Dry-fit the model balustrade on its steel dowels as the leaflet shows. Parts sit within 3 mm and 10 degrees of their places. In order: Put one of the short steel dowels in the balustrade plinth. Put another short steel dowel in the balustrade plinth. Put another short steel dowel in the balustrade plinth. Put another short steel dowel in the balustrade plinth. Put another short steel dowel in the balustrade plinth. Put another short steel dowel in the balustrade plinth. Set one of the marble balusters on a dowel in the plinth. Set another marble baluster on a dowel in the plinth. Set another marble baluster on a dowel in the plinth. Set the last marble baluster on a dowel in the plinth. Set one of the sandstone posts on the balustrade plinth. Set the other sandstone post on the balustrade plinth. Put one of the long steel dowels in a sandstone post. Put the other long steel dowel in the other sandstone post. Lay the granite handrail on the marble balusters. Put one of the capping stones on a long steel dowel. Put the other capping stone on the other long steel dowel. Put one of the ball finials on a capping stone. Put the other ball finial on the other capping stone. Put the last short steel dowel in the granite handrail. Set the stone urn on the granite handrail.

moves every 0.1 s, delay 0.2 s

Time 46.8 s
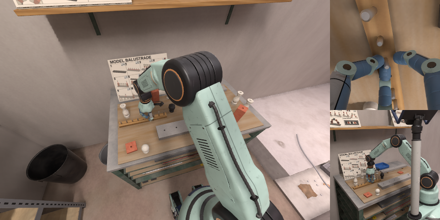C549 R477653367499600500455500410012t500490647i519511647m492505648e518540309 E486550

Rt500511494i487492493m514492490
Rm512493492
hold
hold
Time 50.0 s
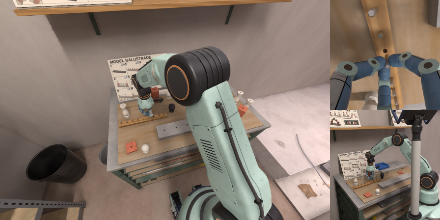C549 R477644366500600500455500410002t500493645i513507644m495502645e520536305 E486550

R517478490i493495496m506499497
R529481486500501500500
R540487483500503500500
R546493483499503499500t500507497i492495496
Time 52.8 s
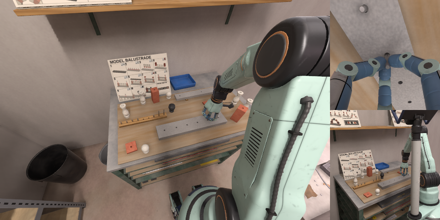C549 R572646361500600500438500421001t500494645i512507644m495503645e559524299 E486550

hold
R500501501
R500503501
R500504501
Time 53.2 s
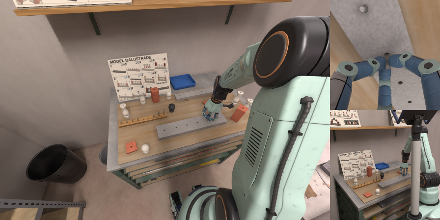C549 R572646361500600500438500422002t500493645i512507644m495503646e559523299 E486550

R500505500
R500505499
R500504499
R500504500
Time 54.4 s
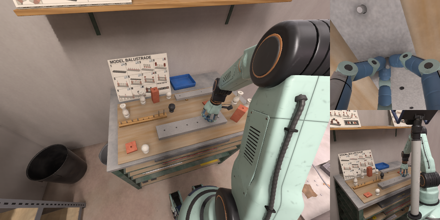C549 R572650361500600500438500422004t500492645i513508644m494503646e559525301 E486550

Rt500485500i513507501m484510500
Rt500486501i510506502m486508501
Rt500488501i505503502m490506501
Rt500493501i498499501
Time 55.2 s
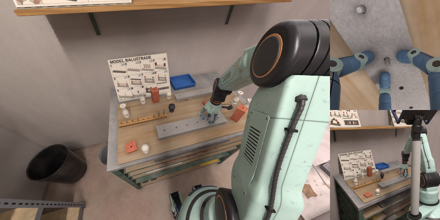C549 R572650361500600500438500422034t500475646i523514646m480511646e559525301 E486550

Rt500496501i501501502m494503502
R500496500
R500491499
R500484499t500497501
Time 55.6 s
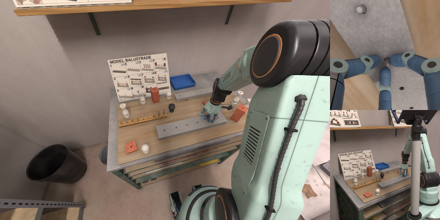C549 R572650361500600500438500421019t500482645i517509644m487508644e559525301 E486550

R499478500
R495472500
R490470500499499500500
R476477499499496500500
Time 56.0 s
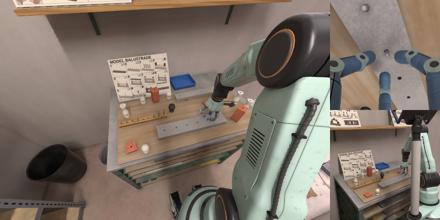C549 R571642361500600500438500422032t500476646i521512646m479512646e558522297 E486550

R462487497500494500500
R455495496500494500500
R452498495500494501500
R452501495499494501500
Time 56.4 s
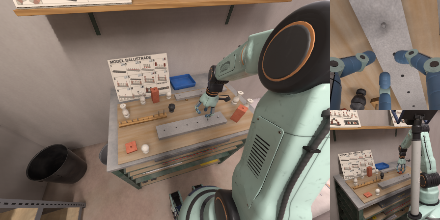C549 R559633360501600500443501418032t500476646i521512646m479512646e554519291 E486550

R452501495500494501500
R451500495500493501500
R451499494500493501500
R451499495500494501500
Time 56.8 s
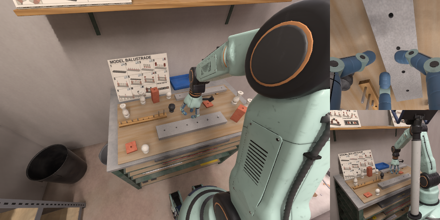C549 R536633358500600500452500412032t500476646i521512646m479512646e547518289 E486550

R451499496500494501500
R450499498500493500500
R451500502500494500500
R453502508499494501500
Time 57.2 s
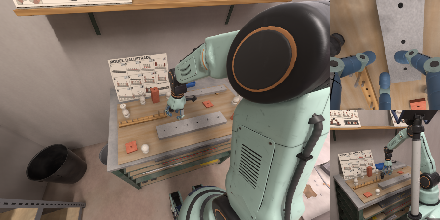C549 R516633356501600500460500408032t500476646i521512646m479512646e542519289 E486550

R454504515499494501500
R459505522500495501500
R464507526501496501500
R473513522501497501500
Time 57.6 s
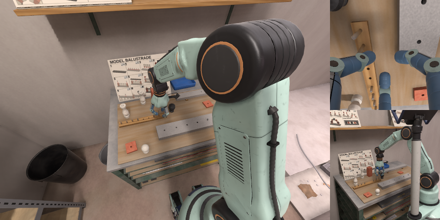C549 R496634360501600499468500405032t500476646i521512646m479512646e533524295 E486550

R482518516500498501500
R491520509
R497519503
R500518500
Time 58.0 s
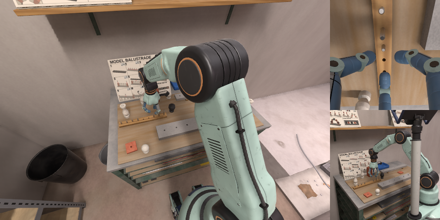C549 R485641369500600499472499404032t500476646i521512646m479512646e524534305 E486550

R501517499
R501517500
R500516501
R500514500
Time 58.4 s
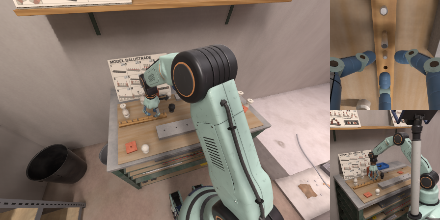C549 R485649369500600500472500404032t500476646i521512646m479512646e523537308 E486550

R501510499
R501505499
hold
hold
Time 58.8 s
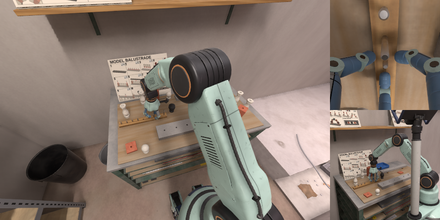C549 R486653369500600500472500404032t500476646i521512646m479512646e522539309 E486550

Rt500505500i496498500m504498500
hold
Ri496498500
Rt500505500i496497500m504498500
Ri496497500m504498500
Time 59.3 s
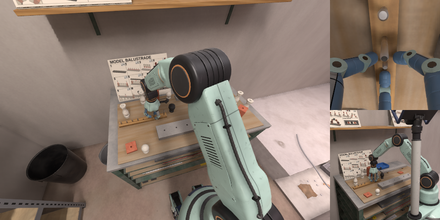C549 R486653369500600500472500404024t500481646i518510646m482510646e522539309 E486550

Rt500505500i496497500m504498500
Rt500505500i496498500m504498500
Rt500505500i496498500m504498500
Rt500505500i495498500m504498500
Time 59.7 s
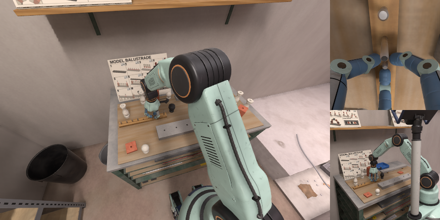C549 R486653369500600500472500404015t500485646i514508647m486508646e522539309 E486550

Rt500505500i495498500m504497500
Rt500505500i495497500m504497500
Rt500499500i500500499m504497500
Rt500502499i496498498m502499499
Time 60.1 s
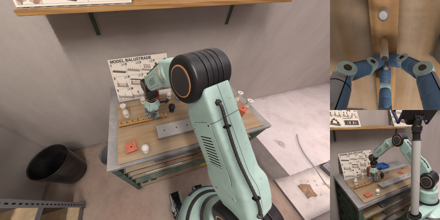C549 R486653369500600500472500404006t500491647i510506647m490506647e522539309 E486550

Rt500506497i492495495m506497496
Rt500508496i491494495m507497495
hold
hold
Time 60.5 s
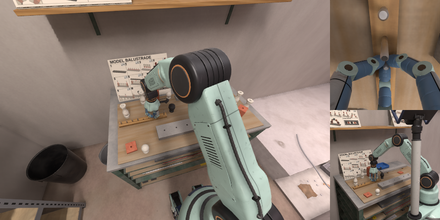C549 R486653369500600500472500404004t500491647i509506647m491505647e522539309 E486550

Rt500506497
hold
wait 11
R500497500
R500493500
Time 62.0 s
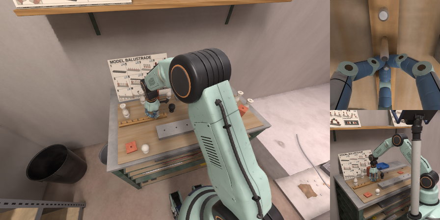C549 R486653369500600500472500404004t500492646i509506647m491505646e522539309 E486550

R500490500
R500488500
R500488500
R500488500
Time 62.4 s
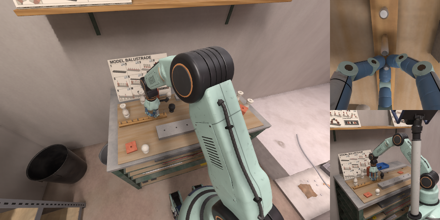C549 R486649369500600500472500404004t500492646i509506647m491505646e523537308 E486550

R500489500
R500491500
hold
R500499500
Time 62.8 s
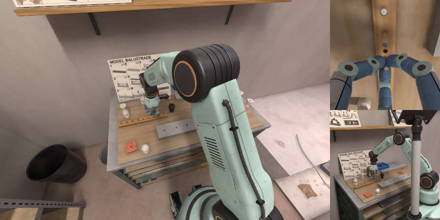C549 R486644369500600500472500404004t500492646i509506647m491505646e524535306 E486550

hold
hold
R500496499
R500492497
R501484494
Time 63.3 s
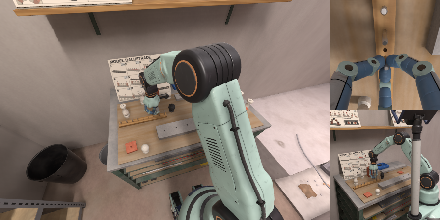C549 R486644369500600500472500404004t500492646i509506647m491505646e524535306 E486550

R503478491
R513478483500502500500
R524482477500503500500
R535489475500505500500
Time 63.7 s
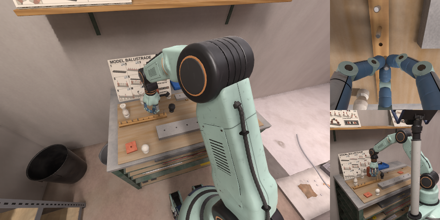C549 R488636364500600500471500404004t500492646i509505647m491505646e527529300 E486550

R542497477499506500500i490495495m507495496
R547501483499506499500t500507496i489494494m508495495
R550503489499506499500t500508496i488494493m509494495
R550503495500507500500
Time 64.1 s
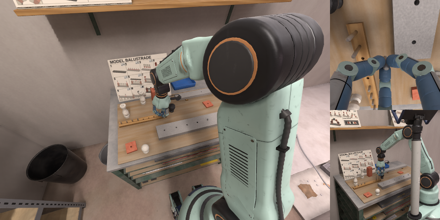C549 R503633356499600500464500407003t500492646i509506647m491505646e535522293 E486550

R550502499500507500500
R550502501500506499500
R550504503500506499500
R549503503500506499500
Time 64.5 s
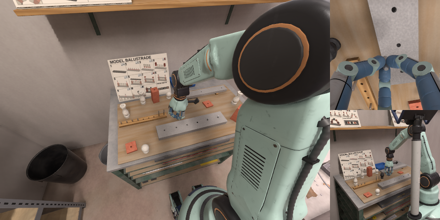C549 R524634354499600500455500411003t500492646i508506647m491505646e543518288 E486550

R549502503499506499500
R545504502500506499500i489493494m510495494
R537508502500505499500
R525512502500503499500
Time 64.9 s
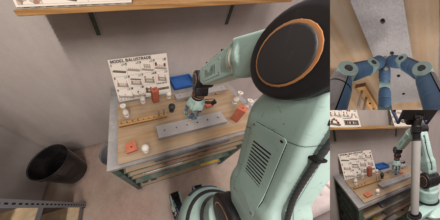C549 R548636355499600500446499416003t500492646i508506647m491505646e550517288 E486550

R513515502t500507497i491494495m509496496
R505515501t500506497i492495495m507497496
R501514500
R500512500m507497496
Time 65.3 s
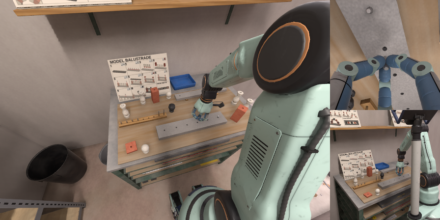C549 R555641355499600500444499417003t500492647i509505647m491505646e552519291 E486550

R500509500
R500504500
hold
R500500500
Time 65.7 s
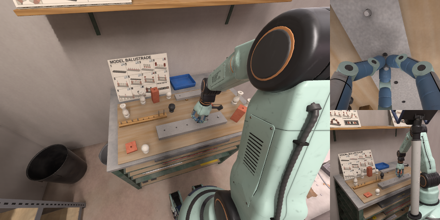C549 R555646355500600500444500417003t500492646i509506647m491505646e553521295 E486550

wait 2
R500502501
R501503501
R501504501
R500505500
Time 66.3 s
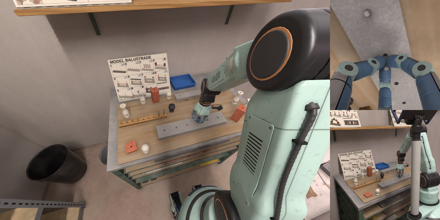C549 R556646356500600500444500417003t500492646i509506647m491505646e553521295 E486550

R500506500
R500505500
R500505500
R500504500
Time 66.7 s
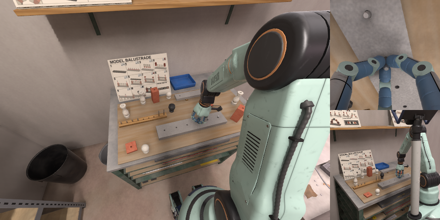C549 R556648356500600500444500417003t500492646i509506647m491505646e553522297 E486550

hold
R500501500
hold
hold
Rt500503499i496497498m504498498
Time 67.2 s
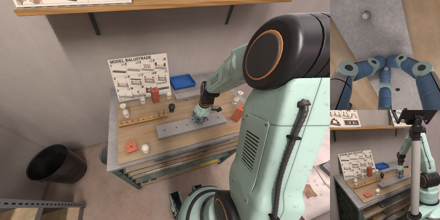C549 R556650356500600500444500417003t500492646i509506646m491505646e553522298 E486550

Rt500499500i499500500m501500500
Rt500498500i502501500m498501500
Rt500496500i504502500m496502500
Rt500488500i510505500m491505500
Rt500483500i514508500m486508500
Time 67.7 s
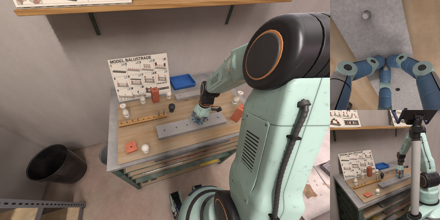C549 R556650356500600500444500417007t500490646i510506646m489506646e553522298 E486550

Rt500482500i514508500m486508500
Rt500487500i511506500m488507500
Rt500492500i508504500
Rt500499500i501500500m500500499
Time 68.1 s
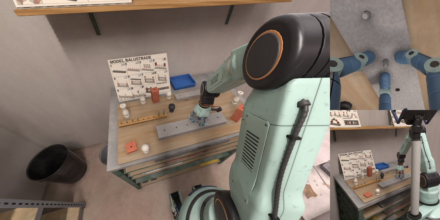C549 R556650356500600500444500417040t500472646i524514646m476514646e553522298 E486550

Rt500507499i493496499m508496499
Rt500511498i487493497m513493497
Rt500510498
Ri492496497m507496497
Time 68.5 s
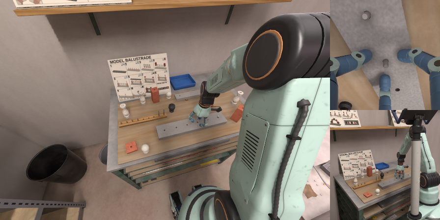C549 R556650356500600500444500417032t500475645i520512645m480512645e553522298 E486550

Rt500497502i505503503m496502503
Rt500498501i502501502m498501502
Rt500496502i506503503m494503503
R500498500
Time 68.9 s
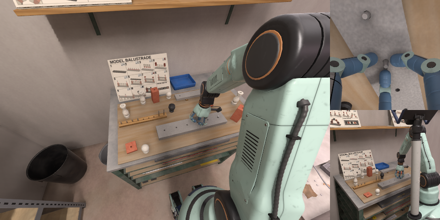C549 R556650356500600500444500417026t500478645i518510645m482510645e553522298 E486550

R500495500
R500488501
R499479501
R496472500500501500500
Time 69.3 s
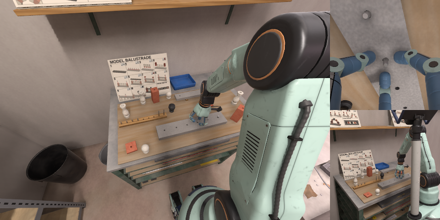C549 R556648356500600500444500417031t500476646i520512646m480512646e553522297 E486550

R491468500500502500500
R480473499500503500500
R466485498500506500500
R455494497500508500500
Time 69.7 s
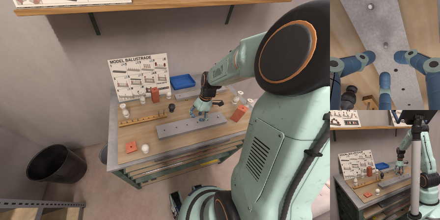C549 R553636356500600500442500418032t500476646i520512646m479512646e552518290 E486550

R450499497499508500500
R450500497499508501500
R449500498500508501500
R449500498500508501500
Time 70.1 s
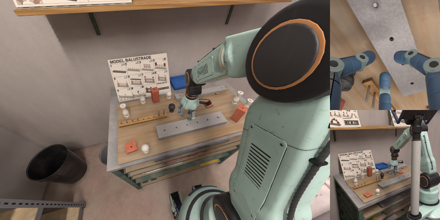C549 R533633355501600500434500425032t500476646i520512646m479512646e547517287 E486550

R450500498500508501500
R450500499500509501500
R451500498500509501500
R451500499500508501500
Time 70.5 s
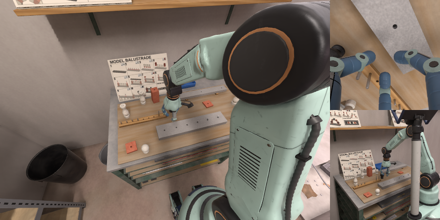C549 R511633354501600500425500434032t500476646i520512646m479512646e540519289 E486550

R451500502500507501500
R451502506500506501500
R450503511500506501500
R451504513500505501500
